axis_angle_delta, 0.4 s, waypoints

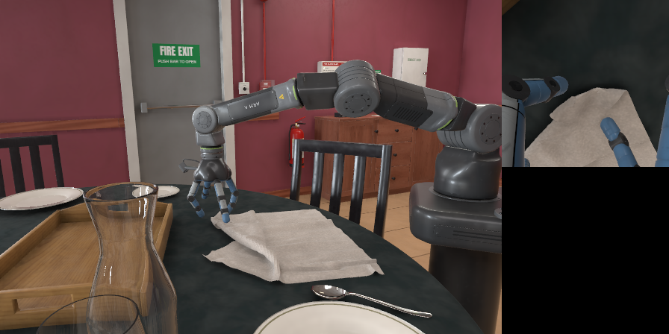R 637 220 32, 0 0 -100, -71 -70 0, 57, tips 0 -36 146, 112 0 131, 0 37 146, -113 0 131. Camera 172 1019 347, 39 -90 -21, -92 -40 -2

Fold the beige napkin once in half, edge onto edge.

position: -1.6 -0.2 2.6; rotation: 0.00 0.00 -1.00 25.3; gripper: 6.0; thumb: 0.0 -0.2 0.0; index: 0.3 0.0 -0.3; middle: 0.0 0.1 0.0; ring: -0.2 0.0 -0.2
